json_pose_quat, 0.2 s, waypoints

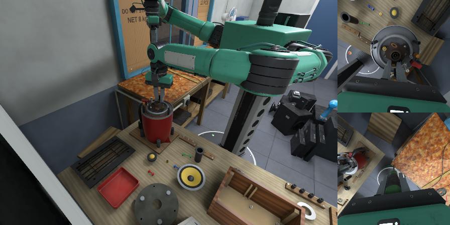R 499 -296 401, 0 0 -100, -26 -97 0, 29. L 585 -29 221, 0 0 -100, 71 -71 0, 15. Base. Camera 837 516 602, -39 -69 -61, -88 46 4
{"right": {"position": [0.499, -0.296, 0.401], "rotation": [0.002, 0.992, -0.129, -0.001], "gripper": 0.029}, "left": {"position": [0.585, -0.029, 0.221], "rotation": [0.002, -0.924, -0.383, -0.002], "gripper": 0.015}, "base": [0.000, 0.000, 0.000]}

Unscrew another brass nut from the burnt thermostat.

{"right": {"position": [0.499, -0.295, 0.402], "rotation": [0.003, 0.992, -0.125, 0.000], "gripper": 0.000}, "left": {"position": [0.584, -0.030, 0.215], "rotation": [0.001, -0.985, -0.174, 0.000]}, "base": [0.000, 0.000, -0.001]}
